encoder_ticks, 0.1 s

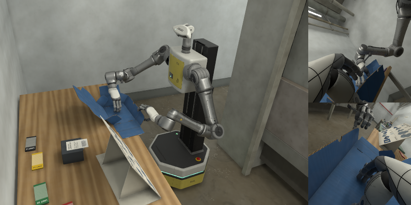R joints 45 29 -38 110 71 -82 -24, 579 -18 19, 5 1 -100, 0 100 1, 59, tips 12 13 134, 25 89 136, 6 88 135, -12 89 131. L joints -6 37 8 131 110 -56 -51, 453 197 65, 30 -73 -62, -23 57 -79, 60, tips 12 -13 134, 25 -89 135, 7 -89 135, -11 -90 132. Torso joints 604. Base. Camera 1030 1543 1009, -38 -78 -50, -91 41 5
2563,2380,1620,3297,2856,1118,1776,59,12,13,134,25,89,136,6,88,135,-12,89,131,1975,2468,2144,3542,3300,1409,1465,60,12,-13,134,25,-89,135,7,-89,135,-11,-90,132,604,0,0,2048

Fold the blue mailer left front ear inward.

2558,2378,1612,3290,2847,1121,1772,61,12,13,134,25,93,136,6,89,135,-11,90,131,1978,2469,2142,3541,3298,1411,1468,60,12,-13,134,25,-89,135,6,-89,136,-11,-89,132,603,0,0,2048
